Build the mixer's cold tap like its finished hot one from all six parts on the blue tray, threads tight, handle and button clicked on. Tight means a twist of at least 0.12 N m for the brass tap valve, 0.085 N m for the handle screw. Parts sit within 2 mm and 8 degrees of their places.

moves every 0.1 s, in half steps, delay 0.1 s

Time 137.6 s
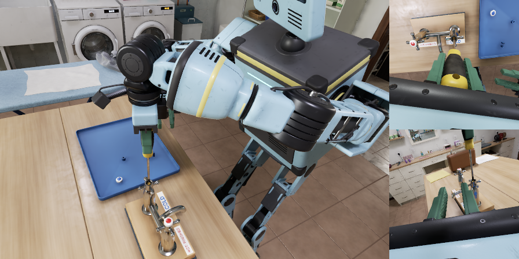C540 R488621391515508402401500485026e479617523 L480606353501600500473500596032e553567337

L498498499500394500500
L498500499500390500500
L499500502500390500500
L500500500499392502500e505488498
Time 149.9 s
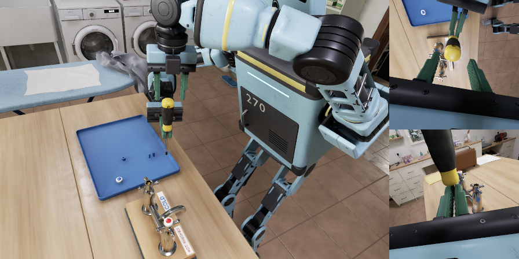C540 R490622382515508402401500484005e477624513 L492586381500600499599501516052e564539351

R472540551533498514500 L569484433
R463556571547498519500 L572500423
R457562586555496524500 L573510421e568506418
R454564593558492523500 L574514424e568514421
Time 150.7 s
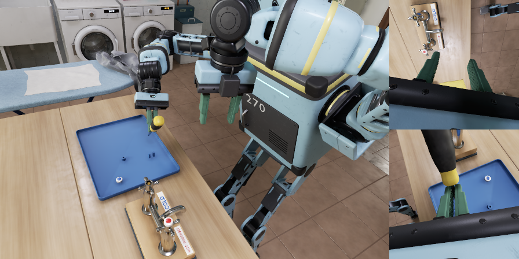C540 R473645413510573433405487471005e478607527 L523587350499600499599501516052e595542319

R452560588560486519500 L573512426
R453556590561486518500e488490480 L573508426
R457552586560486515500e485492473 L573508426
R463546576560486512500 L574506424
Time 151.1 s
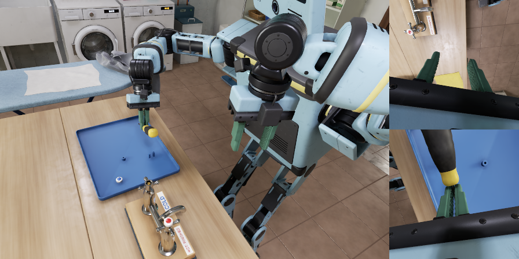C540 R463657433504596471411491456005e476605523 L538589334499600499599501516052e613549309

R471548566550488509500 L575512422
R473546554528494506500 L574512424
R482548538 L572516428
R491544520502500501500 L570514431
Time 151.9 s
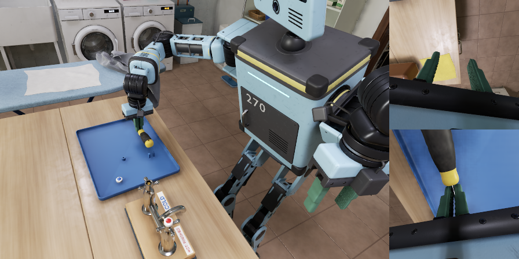C540 R457673447500600500414500449005e476608521 L566594306499600499599501516052e638567303

R499500502
hold
hold
R501502498
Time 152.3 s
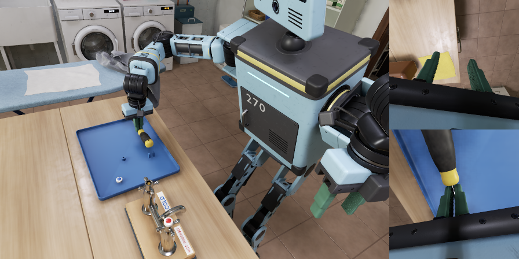C540 R456673447500600500414500449005e476608521 L567594306500600499599500516052e638567303

R501506498
R501510498
R501510498
R501508498
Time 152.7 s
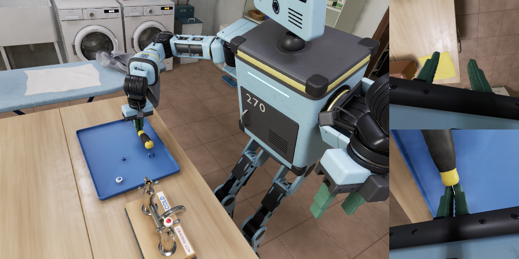C540 R457675447500600500414500449005e476609521 L566594306500600499599500516052e638567303

R503506499
R502506501
R500506500
R500504500
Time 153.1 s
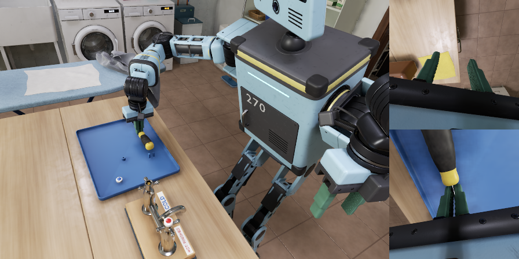C540 R457676447500600500414500449005e476609521 L567594306500600499599500516052e638567303

R500502500
R500500500
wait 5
R500500500500500500515
R500500500500500500509
hold
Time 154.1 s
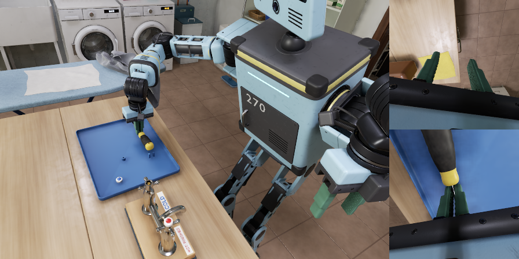C540 R457677447500600500414500449015e476609521 L566594306500600499599500516052e638567303

hold
R500490500
R499466497
R497442489
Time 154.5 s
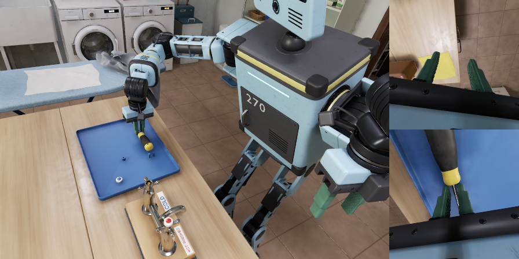C540 R457675447500600500414500449014e476609521 L566594306500600499599500516052e638567303

R494428474
R492428452500500500504
R489440428
R489462407501500498505
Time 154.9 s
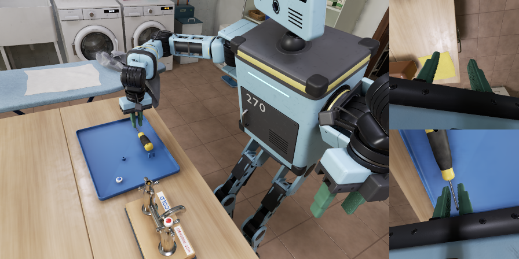C540 R456662441499600500414499449018e473606516 L567594306500600499599500516052e638567303

R490484397
R492500393500500500504e477502396
R491510392
R489512391499500502504
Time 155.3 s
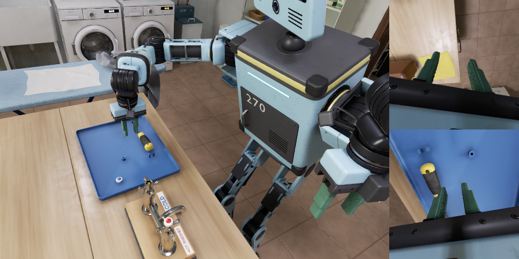C540 R453657417500600500414500449027e466607490 L566594306500600499599500516052e638567303

R488512393
R488510393499500502504
R489510396
R491514408
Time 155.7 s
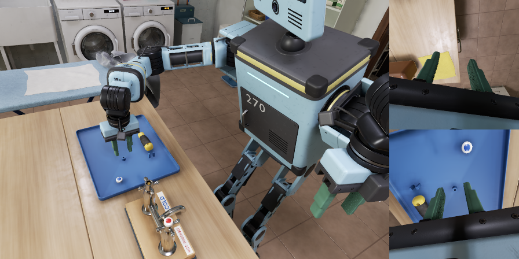C540 R451660394500600500414500449035e468608466 L566594306500600499599500516052e638567303

R493522442
R495526472
hold
R498506499
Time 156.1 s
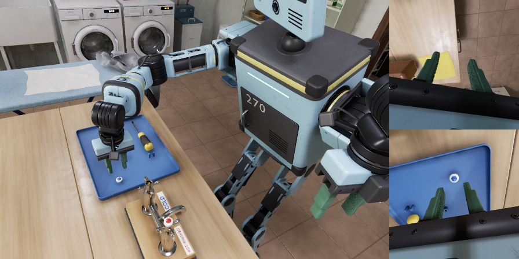C540 R450664383500600500414500449035e471609457 L567594306500600499599500516052e638567303

hold
hold
R503520499
R503540499
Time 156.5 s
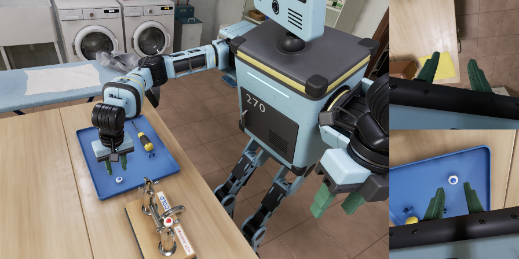C540 R450664383500600500414500449035e471610457 L567594306500600499599500516052e638567303

R503550499e506516497
R498544499
R498532499
R502524501
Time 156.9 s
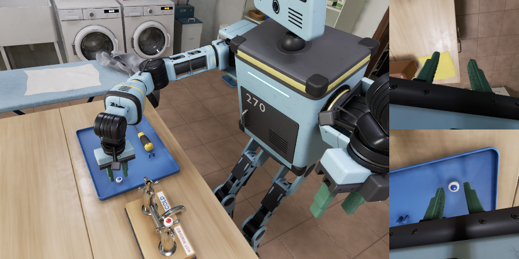C540 R450674383500600500414500449035e472614456 L566594306500600499599500516052e638567303

hold
R500502500
hold
hold
R500500500500500500479
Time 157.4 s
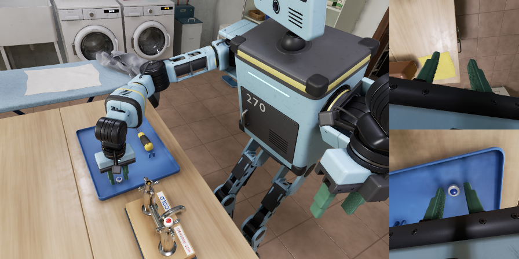C540 R450676383500600500414500449035e472614456 L567594306500600499599500516052e638567303

hold
hold
hold
hold
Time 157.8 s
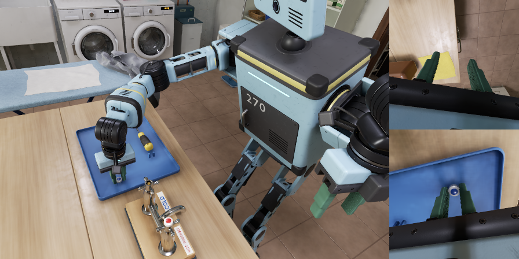C540 R450676383500600500414500449020e472614456 L567594306500600499599500516052e638567303

hold
R500500500500500500492
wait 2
R502476501
R503448499
R510422490
R520414484
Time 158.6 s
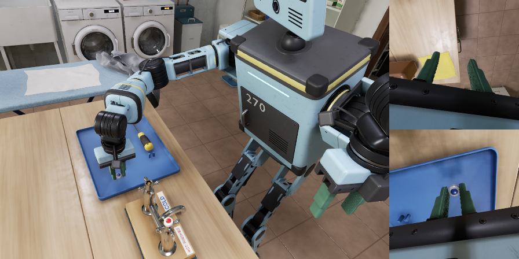C540 R451666382499600500414499449020e471610457 L566594306500600499599500516052e638567303

R529412472
R534416464e504454468
R541418454
R546420450
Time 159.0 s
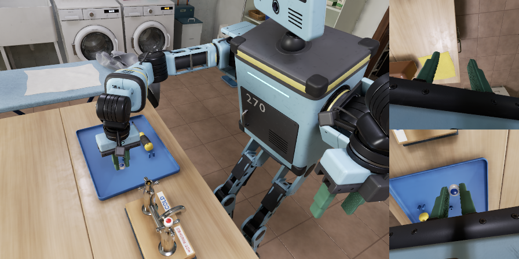C540 R458648375500600500414499449020e472601450 L566594306500600499599500516052e638567303

R553424445
R557432442
R560440441
R559446439
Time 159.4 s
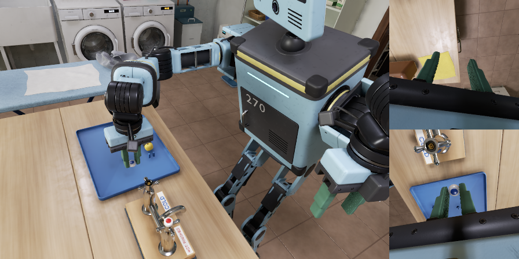C540 R470633363500600500414500449020e479593438 L566594306500600499599500516052e638567303

R554472443
R545500452
R531524469e521504475
R516532488
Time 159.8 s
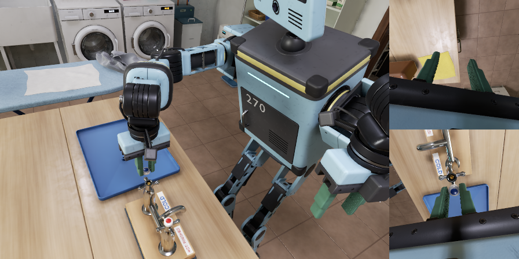C540 R480631353500600500414500449020e486591428 L567594306500600499599500516052e638567303

R505522498
R500508500
hold
hold
hold
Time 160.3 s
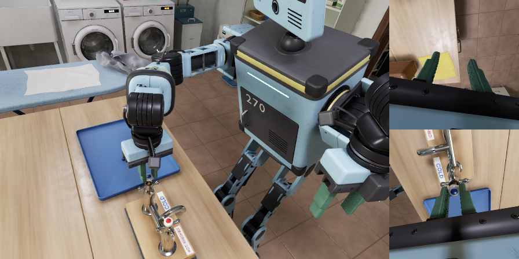C540 R481634352500600500414500449020e486592428 L567594306500600499599500516052e638567303

R500504500
R501510498
R501512498
R500510500
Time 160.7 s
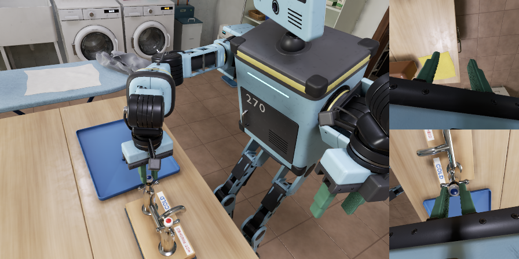C540 R481636352500600500414500449020e486593428 L566594306500600499599500516052e638567303

R499508502
R499510502
R500510500
R498510499
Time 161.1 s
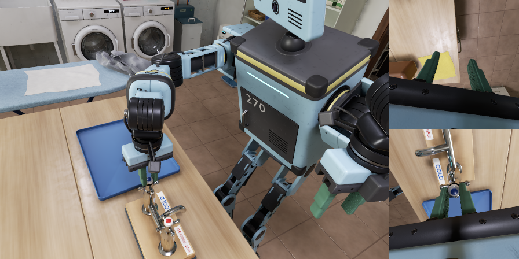C540 R480638352500600500414500449020e486594428 L566594306500600499599500516052e638567303

R498508499
R500508500
R500510500
R500512500
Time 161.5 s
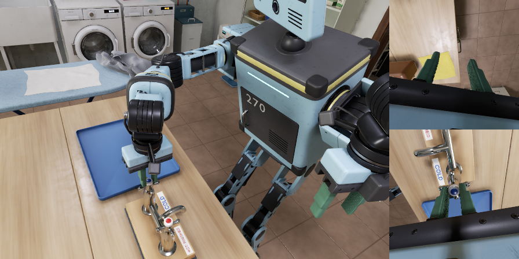C540 R480639352499600500414499449020e486595429 L567594306500600499599500516052e638567303

R500514500
hold
R499514497
R499516497
hold
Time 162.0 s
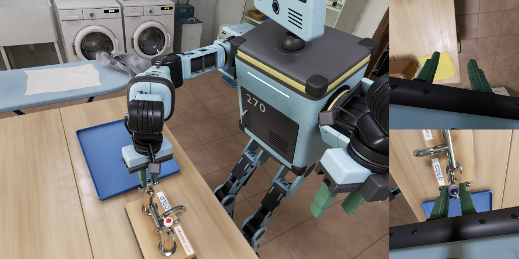C540 R480639352500600500414500449020e486595428 L567594306500600499599500516052e638567303

hold
hold
R499508497
R498502499
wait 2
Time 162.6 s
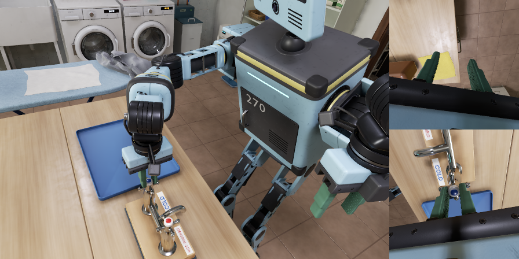C540 R480639352500600500414500449020e486595428 L567594306500600499599500516052e638567303

hold
hold
R499500497
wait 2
R499500497500500500515
hold
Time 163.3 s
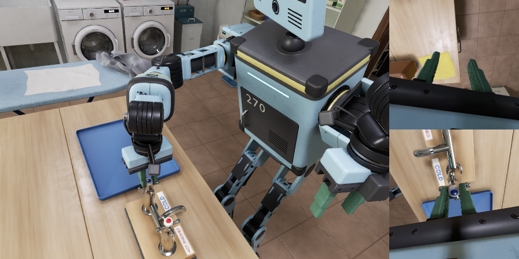C540 R480639352500600500414500449020e486595428 L567594306500600499599500516052e638567303

hold
hold
R501486503
R500466504
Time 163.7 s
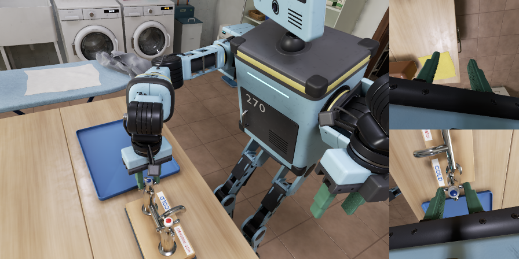C540 R480639352500600500414500449035e486595428 L566594306500600499599500516052e638567303

R500446516
R501432535
R501432557e464460553
R502444576e454446575
